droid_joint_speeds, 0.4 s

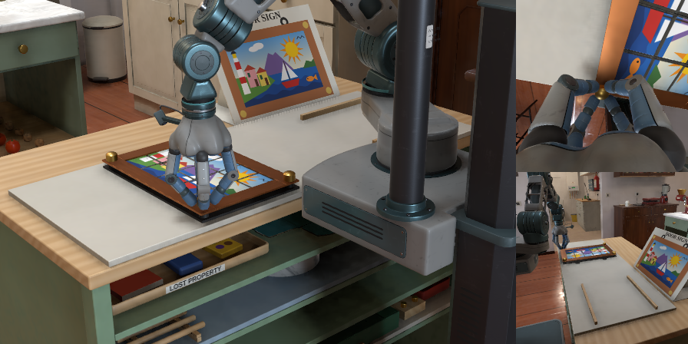R joints 31 -102 30 109 0 41 -167, 329 269 857, 0 0 -100, -54 -84 0, 20, tips 0 -20 156, 19 0 157, 0 19 156, -20 0 156. Torso joints 590. Base. Camera -838 1086 1493, 72 -58 -38, -64 -77 -2

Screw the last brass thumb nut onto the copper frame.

[-0.01, 0.01, 0.04, 0.00, 0.00, -0.04, 0.00, 0.97, 0.000, 0.000, 0.000, 0.004, 0.000, 0.001, 0.000, 0.004, 0.001, -0.005, 0.000, 0.004, 0.000, 0.000, 0.000, 0.000]
